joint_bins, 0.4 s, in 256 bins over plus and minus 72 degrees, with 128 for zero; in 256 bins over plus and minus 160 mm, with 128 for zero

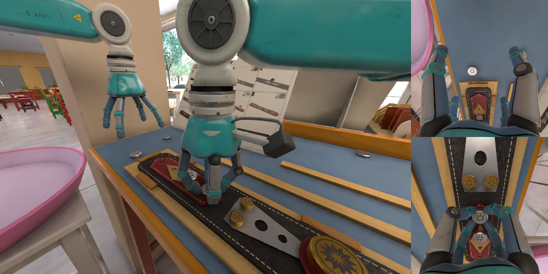R joints 80 13 -71 96 77 -94 -10, 348 45 890, 0 0 -100, -28 96 0, 25, tips 0 -18 124, 19 0 123, 0 20 123, -19 0 123. L joints 77 63 -70 98 -88 87 65, 485 281 945, 0 0 -100, 97 25 0, 126, tips 0 71 124, 73 0 123, 0 -72 123, -73 0 123. Torso joints 427. Base. Camera 168 18 1056, 91 18 -38, 19 -98 0

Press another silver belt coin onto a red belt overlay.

129 128 129 129 129 127 128 20 128 126 129 130 128 129 128 130 129 126 127 129 129 124 127 122 127 128 126 233 128 120 128 119 128 129 128 136 128 136 128 128 128 128 128 128
